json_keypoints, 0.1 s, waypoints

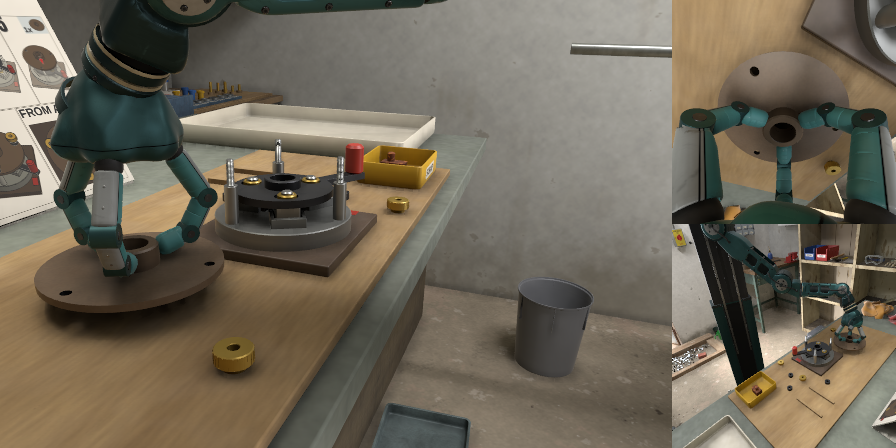R 425 440 43, 0 0 -100, -97 -25 0, 38, tips 0 -28 136, 23 13 135, -23 13 136. Base. Camera 21 681 237, 58 -74 -34, -78 -62 2
{"arm": {"points": [425.4, 440.4, 163.0, 452.9, 447.4, 42.9, 396.9, 433.1, 43.1], "thumb": [0.0, -28.3, 136.4], "index": [22.9, 13.2, 135.3], "middle": [-23.4, 13.5, 135.9]}, "base": [0.0, 0.0, 0.000]}

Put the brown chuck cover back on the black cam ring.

{"arm": {"points": [424.6, 428.4, 221.5, 445.5, 433.6, 101.5, 403.6, 423.4, 101.5], "thumb": [0.0, -19.5, 131.3], "index": [7.4, 4.5, 124.9], "middle": [-7.4, 4.3, 125.3]}}
